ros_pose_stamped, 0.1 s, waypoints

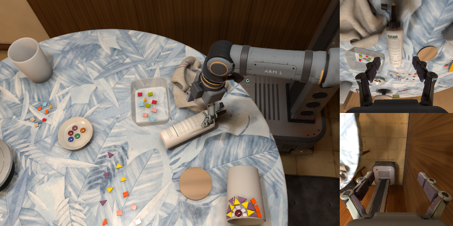R 532 -216 1015, 0 0 -100, 0 -100 0, 106. L 383 398 895, 22 14 -97, -51 86 0, 83. Camera 367 814 1742, 10 -43 -90, -99 -10 -6
right_pose: {position: {x: 0.5319, y: -0.2156, z: 1.0155}, orientation: {x: 1.000, y: 0.000, z: -0.001, w: 0.001}}
right_gripper: {position: 0.1060}
left_pose: {position: {x: 0.3832, y: 0.3982, z: 0.8947}, orientation: {x: -0.264, y: 0.956, z: 0.037, w: 0.125}}
left_gripper: {position: 0.0825}

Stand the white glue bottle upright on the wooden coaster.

right_pose: {position: {x: 0.5319, y: -0.2156, z: 1.0153}, orientation: {x: 1.000, y: 0.000, z: 0.000, w: 0.001}}
left_pose: {position: {x: 0.3852, y: 0.3986, z: 0.8841}, orientation: {x: -0.262, y: 0.956, z: 0.036, w: 0.125}}
